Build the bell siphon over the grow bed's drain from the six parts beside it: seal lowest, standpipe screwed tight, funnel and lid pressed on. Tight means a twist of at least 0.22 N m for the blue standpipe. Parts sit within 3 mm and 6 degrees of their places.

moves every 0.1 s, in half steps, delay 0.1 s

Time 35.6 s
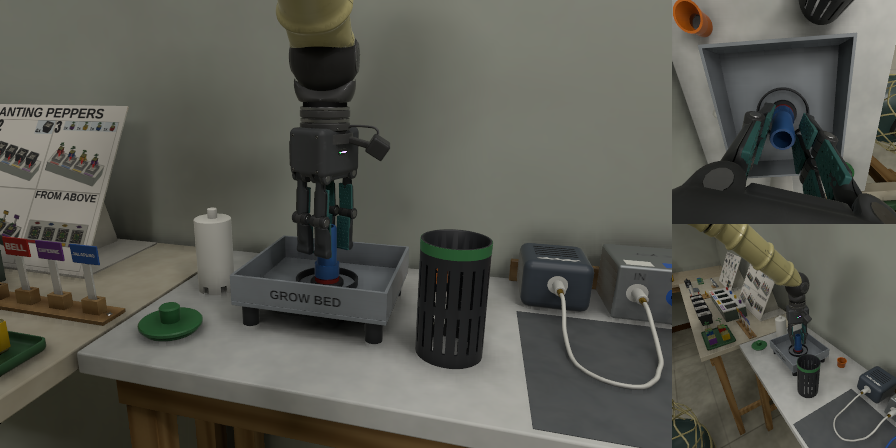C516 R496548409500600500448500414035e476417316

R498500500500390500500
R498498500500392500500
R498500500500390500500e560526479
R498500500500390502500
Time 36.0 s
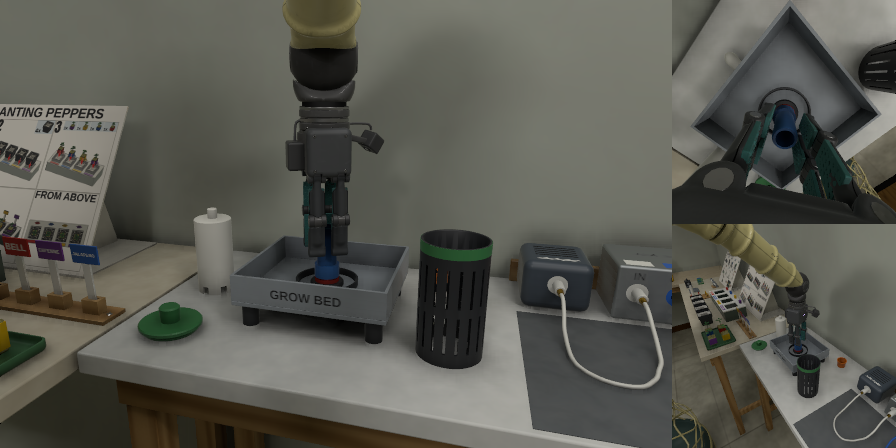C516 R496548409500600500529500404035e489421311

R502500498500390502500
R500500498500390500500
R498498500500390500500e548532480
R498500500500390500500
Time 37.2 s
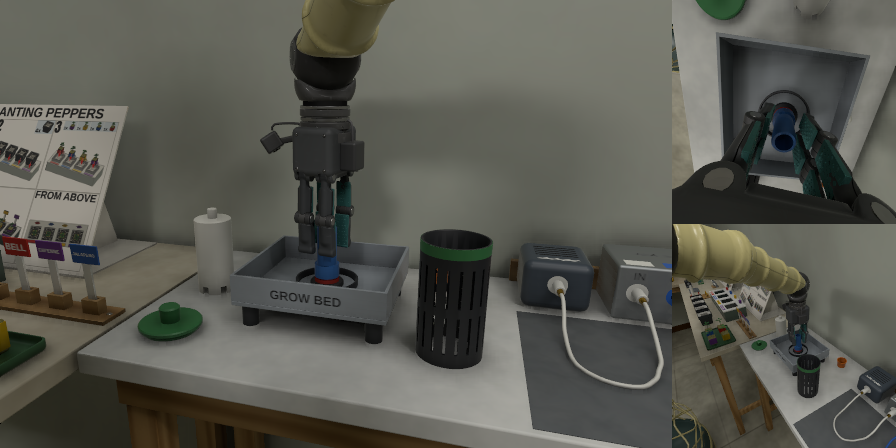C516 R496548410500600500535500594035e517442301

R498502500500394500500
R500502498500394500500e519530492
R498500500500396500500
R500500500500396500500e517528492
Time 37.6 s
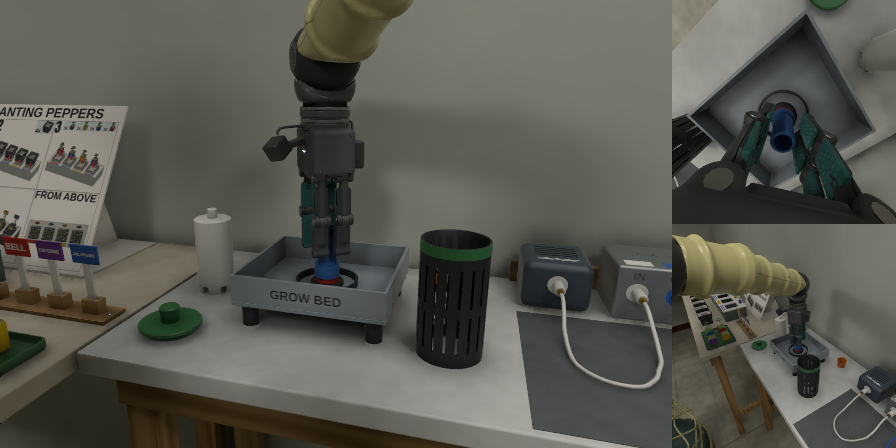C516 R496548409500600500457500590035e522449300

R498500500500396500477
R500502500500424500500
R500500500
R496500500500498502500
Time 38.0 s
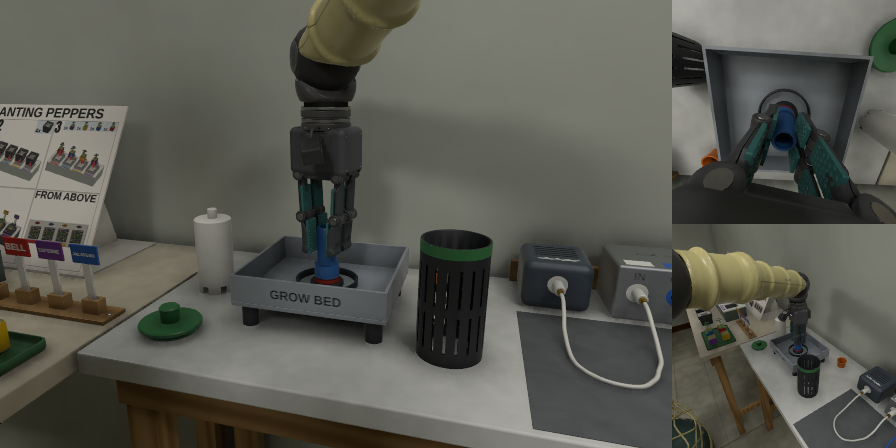C516 R496548409500600500412501548023e524453299

R496500499500506502500e504506498
R496500500500532500500
R496500500500572500500e492486503
R496500500500598500500
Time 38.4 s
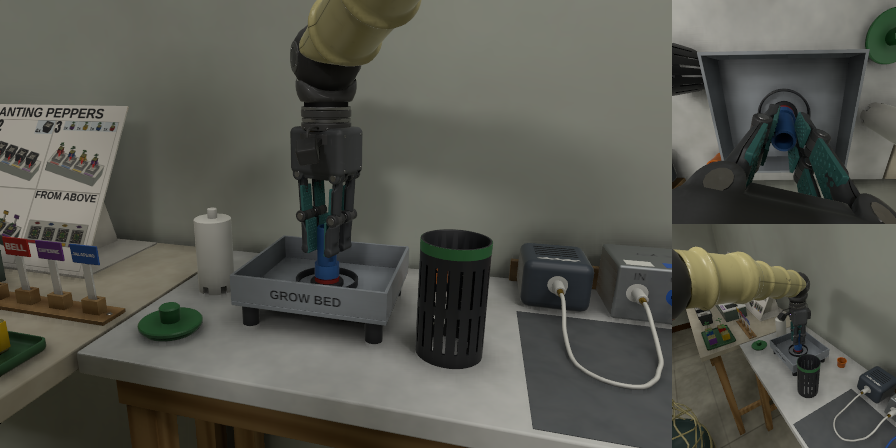C516 R496548409500600500422500562022e524453299

R496500500500606500500e485474506
R496500500500608500500
R496500500500606500500e483472506
R496500499500606500500
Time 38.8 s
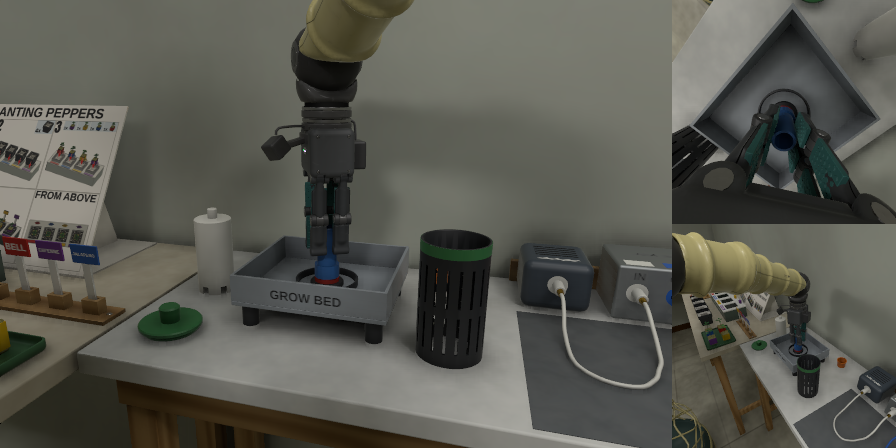C516 R496548410500600500488500599022e521448300

R496500499500608500500e479468507
R496500499500608500500
R494498501500608500500e473468511
R494498501500612500500
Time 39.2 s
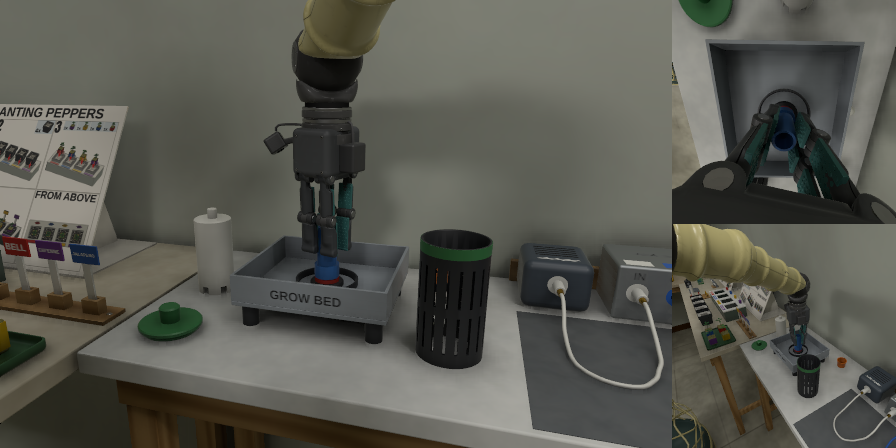C516 R496548410500600500563500578022e517442301

R494498499500612500500e467464512
R494498499500612500500
R494498499498612500500e462464515
R494498499498612500500
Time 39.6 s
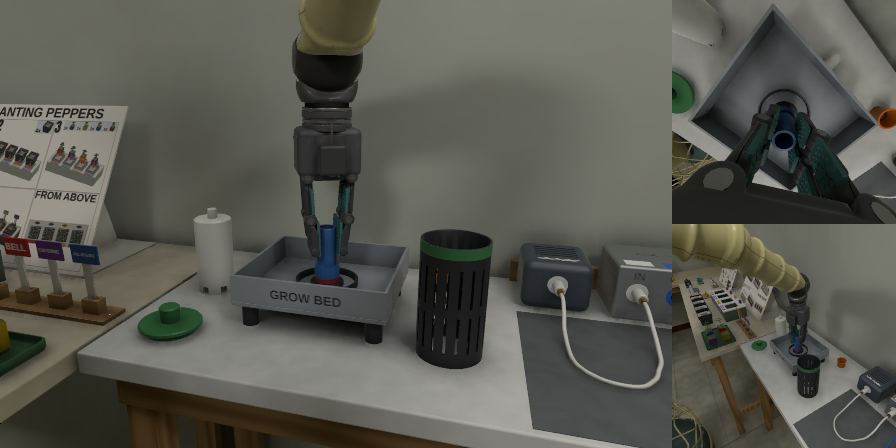C516 R496548410500600501600500506022e510434304

R496500500498612500500e456468518
R496500500498612500500
R496500500498612500500e448468519
R496500499498612500500
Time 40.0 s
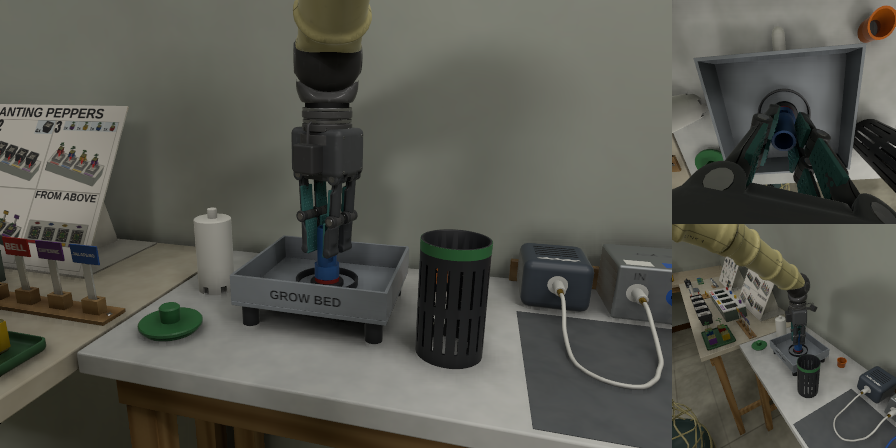C516 R497548410500600500572501431022e501427307

R494500499498612500500e444472521
R494500499498612498500
R494500499498612500500e438478524
R496500500498612500500
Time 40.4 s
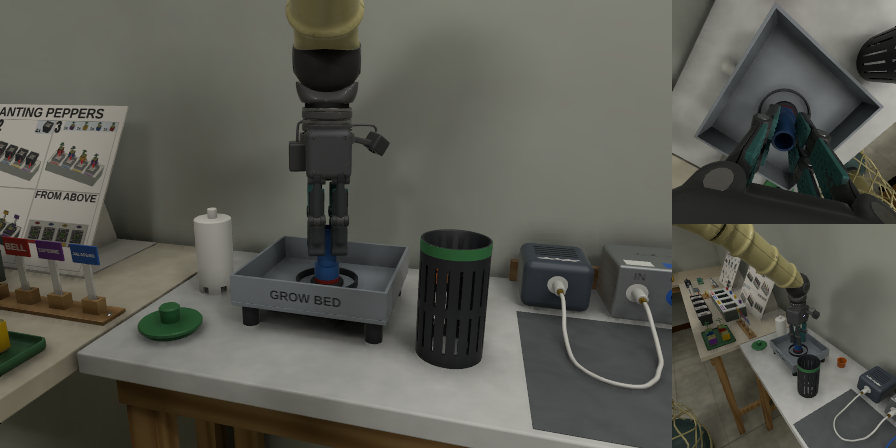C516 R497548409500600500498500400022e489421311

R496500500498612500500e436484524
R496500500498602500500
R496500500498572500500
R496500500498544500500
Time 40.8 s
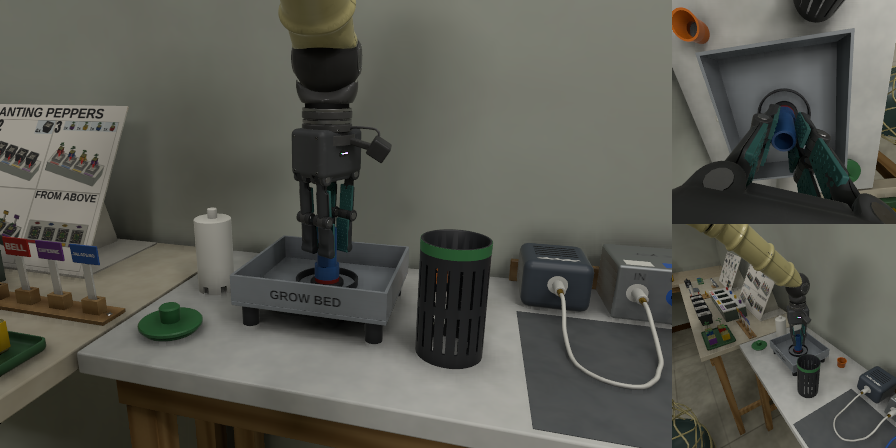C516 R496549409500600501429500429022e477418316

R498500500498532500500e485498506
R498500498498530500500
R496500499498530500500
R496500499498530500500
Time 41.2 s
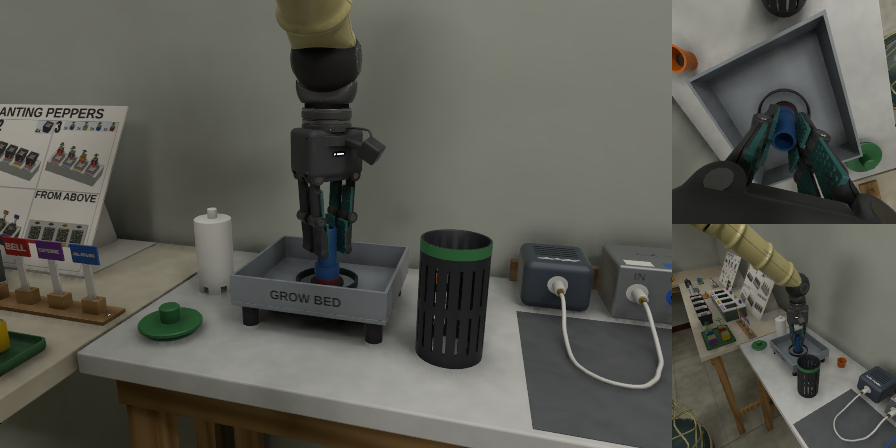C516 R496549409500600500415500448022e472417318

R496500500498530500500
R496500500500528500500
R496500500500522500500
R500500500500498500500
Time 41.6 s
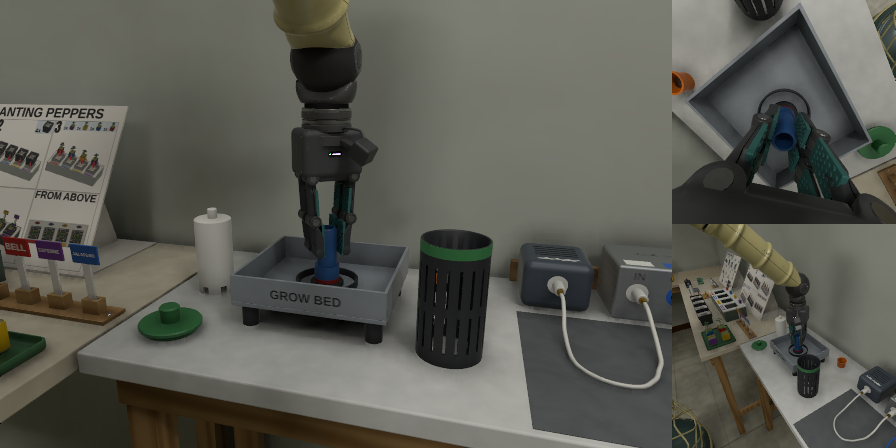C516 R496549409500600500406500465022e468417319

R500500500500490500500
hold
hold
hold
R498500500500506500500
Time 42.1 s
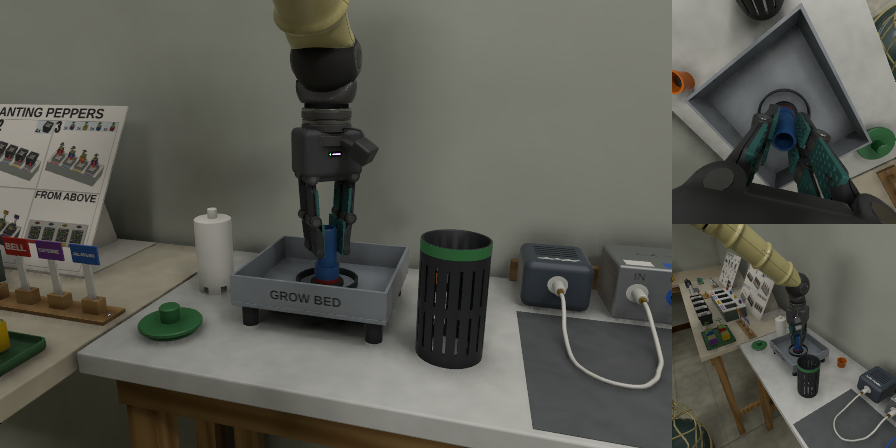C516 R496549409500600500407500462022e468417319

R498500500500514500500
hold
R498500500500506500500
hold
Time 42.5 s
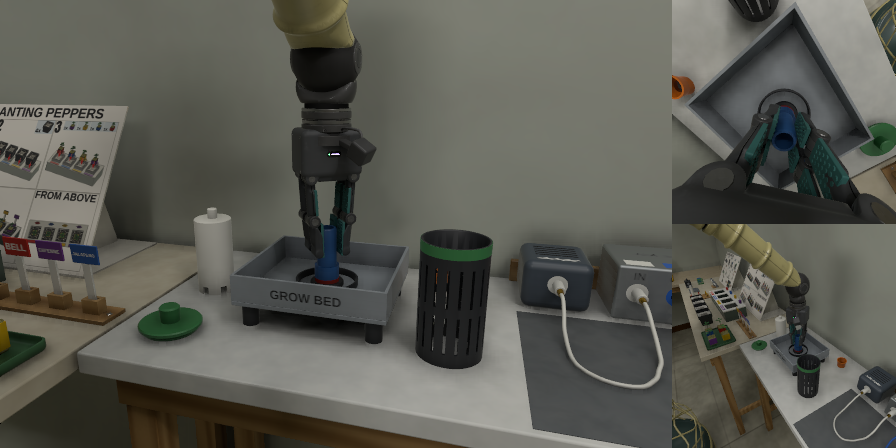C516 R496549409500600500406500467022e467417319

hold
R500500500500504500515
R500500500500504500512
hold
hold
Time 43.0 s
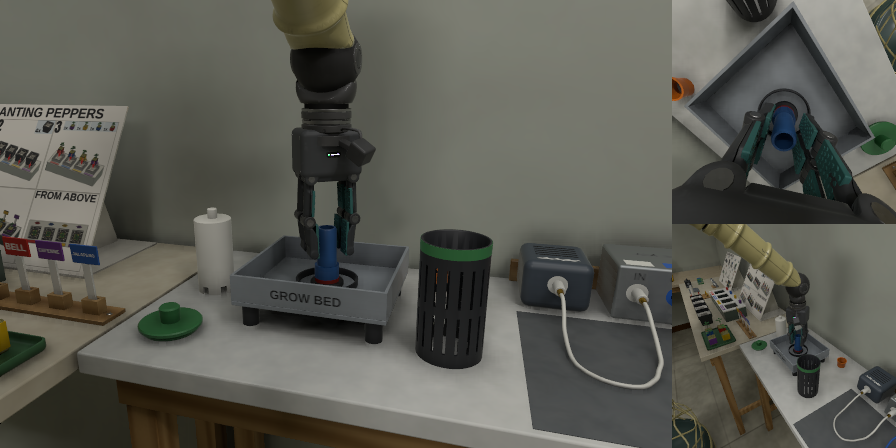C516 R496549410500600500405500468034e467417319

hold
hold
R498476500
R498452502500498500504
R504438503500490500500
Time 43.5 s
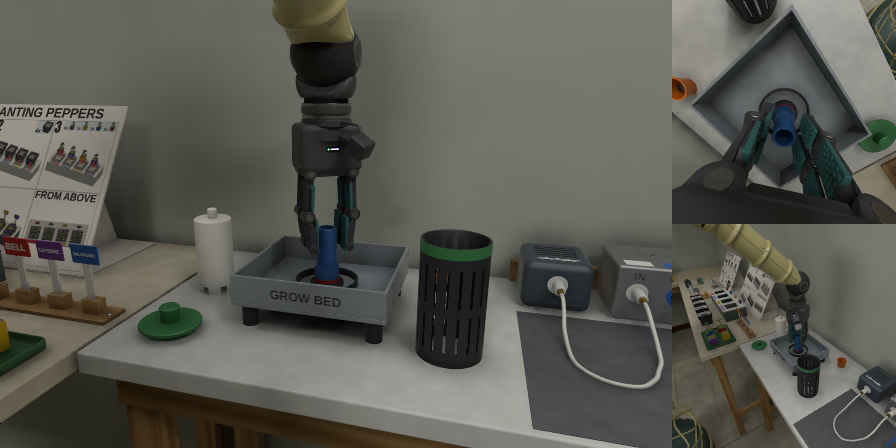C516 R496545410500600500405500468035e466416319

R515442508500482500503e518482480
R538466517500474500500
R559494523500468500507
R568514526498464500500
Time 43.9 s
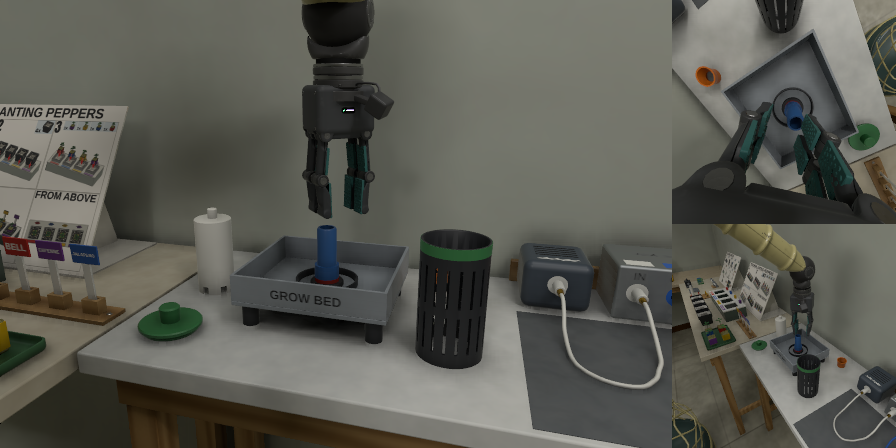C516 R502535412500600500411501454044e470412315

R568520526500464500506
R567524524500464500500
R567524524500464500504
R563524524502464500500
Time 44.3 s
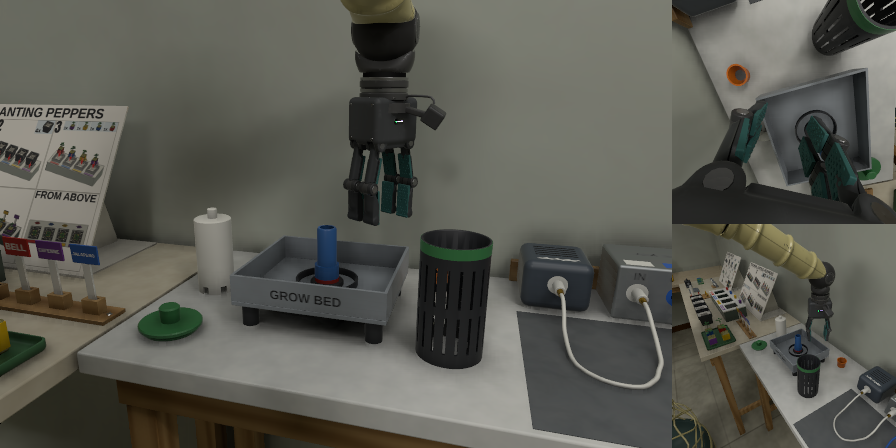C516 R517540418500600499427499432057e482424317

R564522526502462500500e549564506
R562524527502462498500e545570509
R561530525500464498500
R555540523500464500500
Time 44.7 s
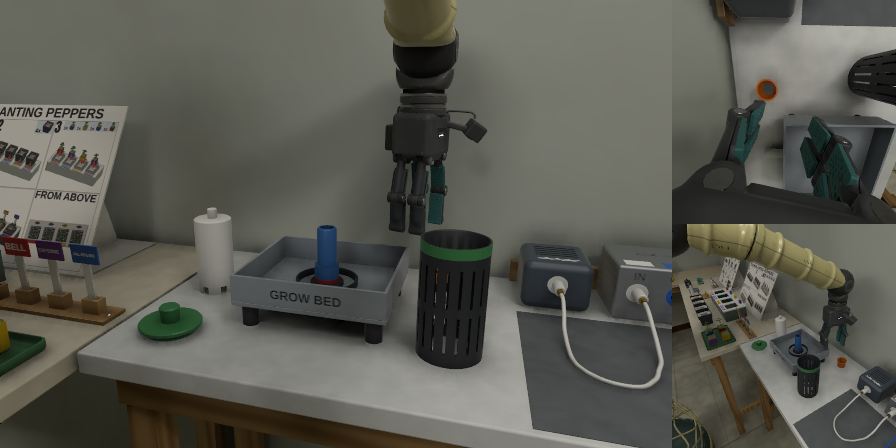C516 R531545424500600500449500414058e492438319

R549548522502466500500
R532548514502474498500
R511540507502484498500
R500522504
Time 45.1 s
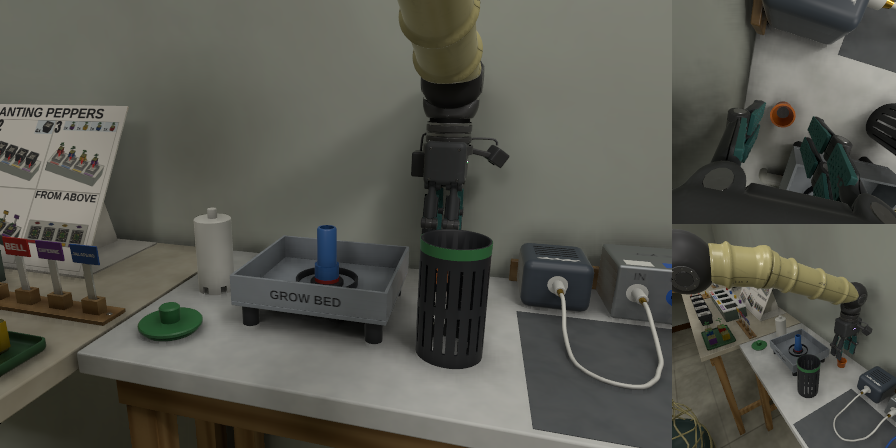C516 R540555428500600499470499405058e497456323

R500506502500498500500
R500500500
hold
hold
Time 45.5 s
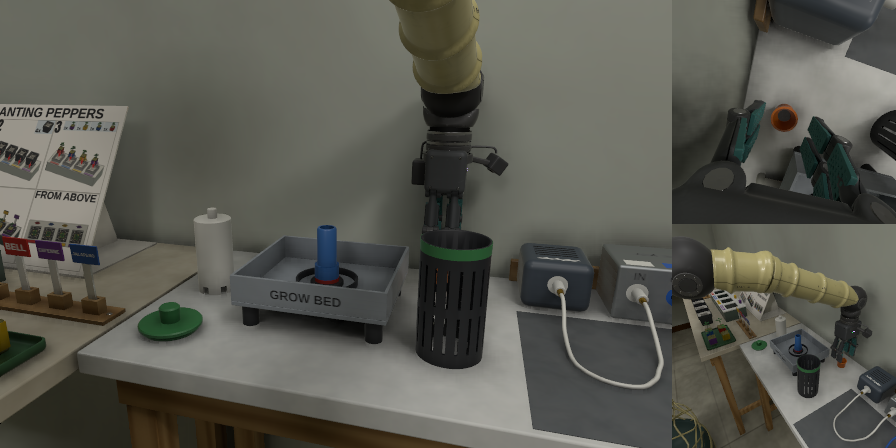C516 R540557428500600500472500404058e497459323

hold
hold
R500516500
R500534500
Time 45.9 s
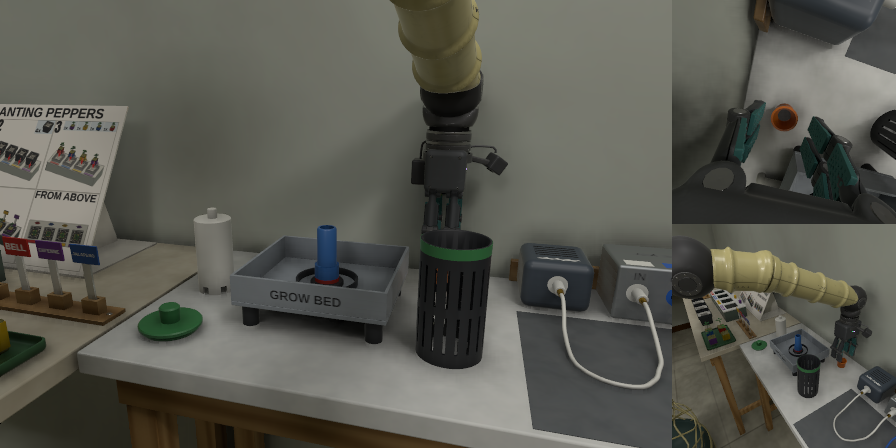C516 R540557428500600500471500404058e497458323

R500542498
R501538496
R500528496
R498516500502500498500
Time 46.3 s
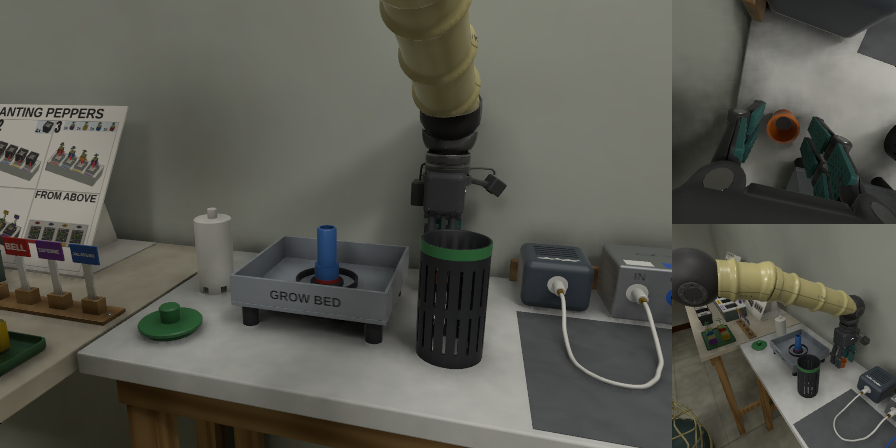C516 R540566427500600500471499404058e498463324

hold
hold
hold
R500500500500500500468
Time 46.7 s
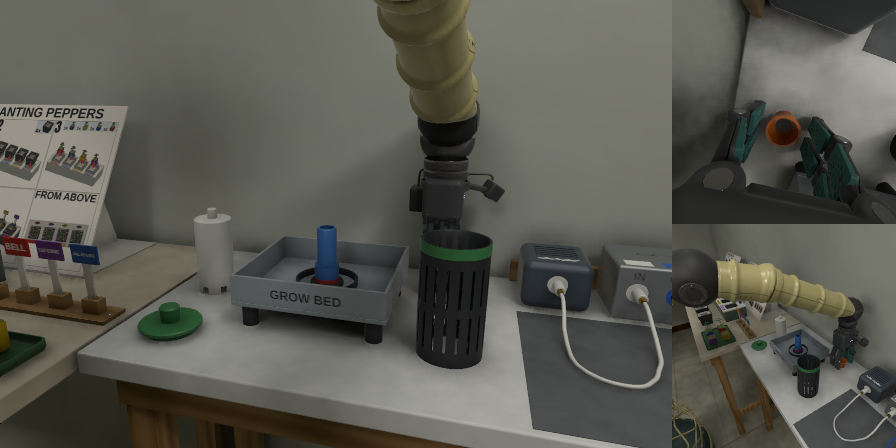C516 R540567428501600500471500404058e498464324

hold
hold
hold
hold
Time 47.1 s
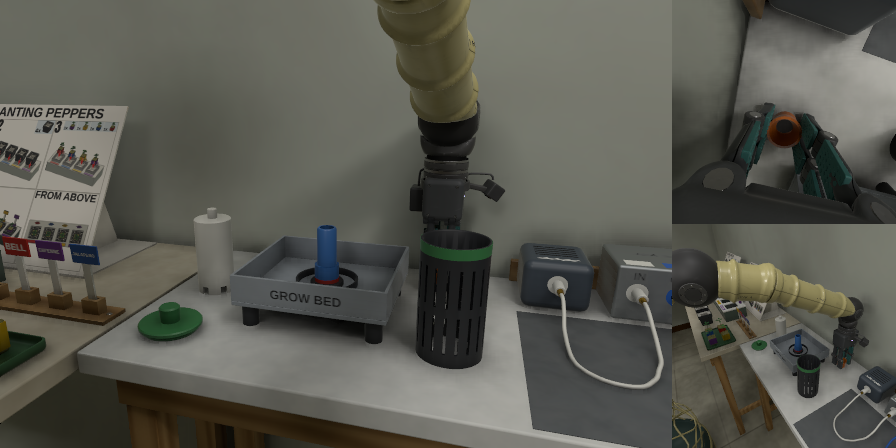C516 R540567428501600500471500404035e498464324

hold
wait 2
R500476500
R498450500
R491420495
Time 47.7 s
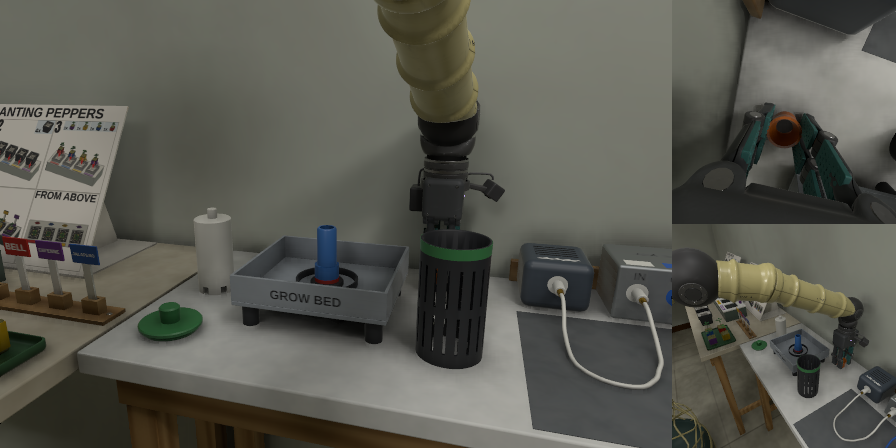C516 R540566428501600500471500404035e497463324

R482408486e499422478
R468404482
R451414476
R426436473498500502500
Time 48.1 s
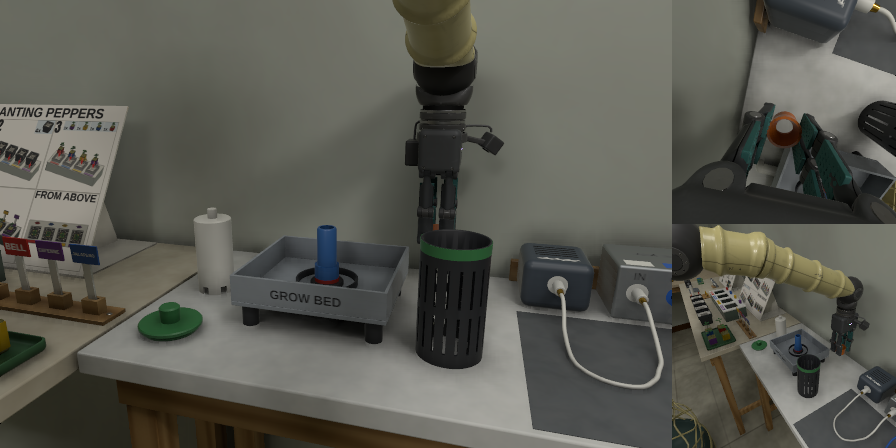C516 R536547425501600501471501404035e496446320

R410456469
R405470463
R404472459e465420474
R407472461e465428474
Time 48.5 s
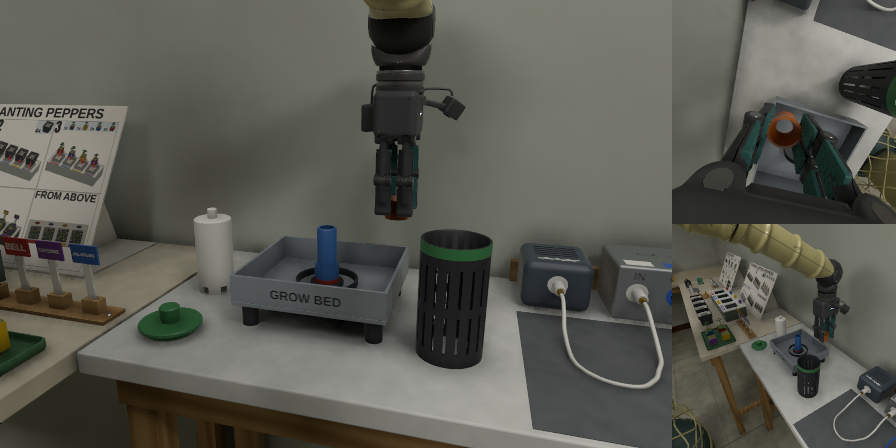C516 R518536419501600501471501404035e489425314

R411472467e463438478
R426484473e466456484
R441500477e473472491
R466518488e488494501
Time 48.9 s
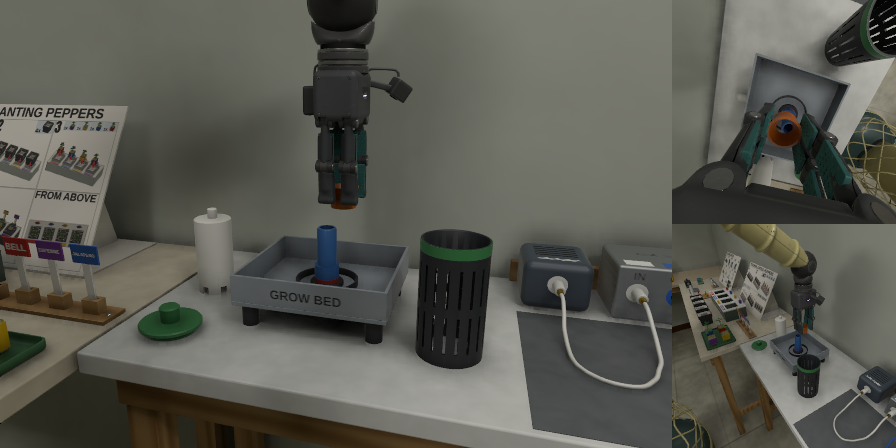C516 R500531411501600501471501404035e481411309

R488528497e499508508
R498524500e505512507
R500512500
hold
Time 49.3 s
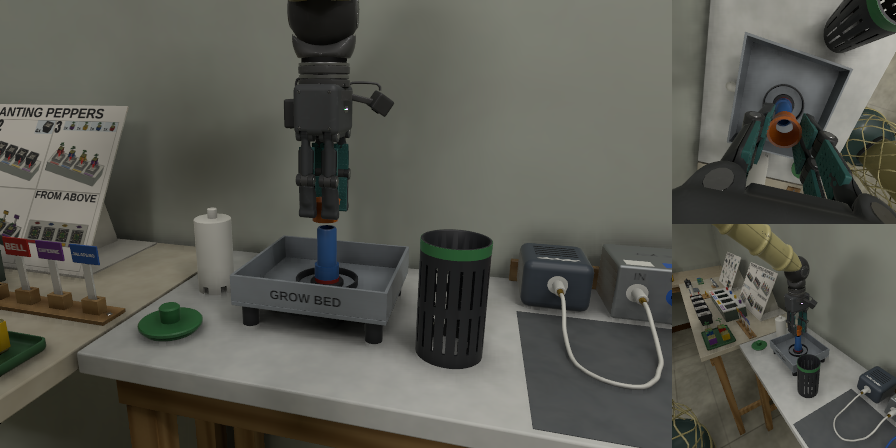C516 R496536409500600500471500404035e479412310

hold
hold
hold
R502502500
